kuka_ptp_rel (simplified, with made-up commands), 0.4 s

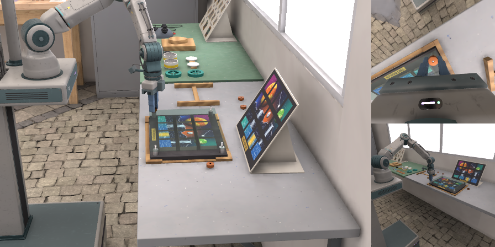R joints -22 61 -59 111 69 53 131, 508 -166 59, 0 0 -100, 40 92 0, 23. Torso joints 612. Base. Camera 499 -2001 822, 7 91 -41, 100 -7 0

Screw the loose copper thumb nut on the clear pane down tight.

PTP_REL {A1 -0.02, A2 -0.01, A3 0.01, A4 0.03, A5 -0.05, A6 -0.02, A7 -0.03}
GRIP(44.1)
